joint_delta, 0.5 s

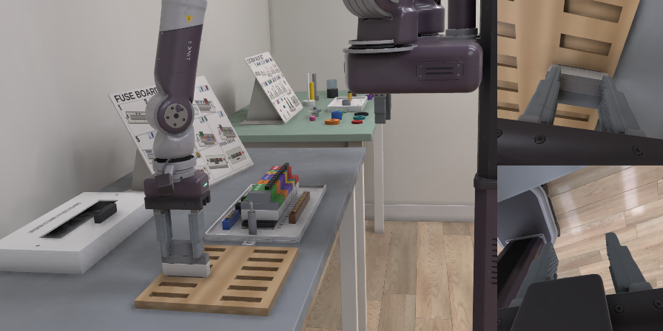R joints 62 27 43 110 -43 0 -19, 186 -424 132, 0 0 -100, 0 -100 0, 58. L joints 47 59 20 88 -1 13 -128, 328 477 64, -1 0 -100, 99 15 -1, 44. Torso joints 841. Base. Camera -186 1347 427, 40 -89 -22, -92 -39 -6

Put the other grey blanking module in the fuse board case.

R500501499500500500500500 L494456502534500508506490 B500500500
